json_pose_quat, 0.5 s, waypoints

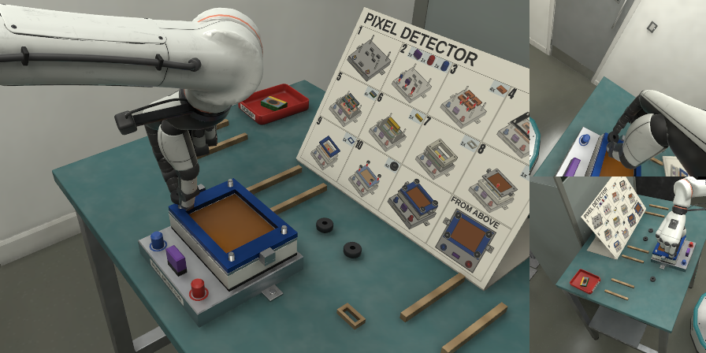R 493 13 103, 0 0 -100, 34 94 0, 10, tips 22 44 176, 22 86 178, 10 64 89, -15 61 79, -31 59 72. Base. Camera 68 -517 611, 61 52 -59, 64 -77 -2
{"arm": {"position": [0.493, 0.013, 0.103], "rotation": [0.000, 0.172, 0.985, -0.001], "gripper": 0.010, "thumb": [0.022, 0.044, 0.176], "index": [0.022, 0.086, 0.178], "middle": [0.010, 0.064, 0.089], "ring": [-0.015, 0.061, 0.079], "little": [-0.031, 0.059, 0.072]}, "base": [0.000, 0.000, 0.000]}

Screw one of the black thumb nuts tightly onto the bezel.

{"arm": {"position": [0.492, 0.013, 0.100], "rotation": [0.001, 0.172, 0.985, -0.003], "gripper": 0.000, "thumb": [0.023, 0.054, 0.174], "index": [0.023, 0.078, 0.176], "little": [-0.030, 0.059, 0.072]}}
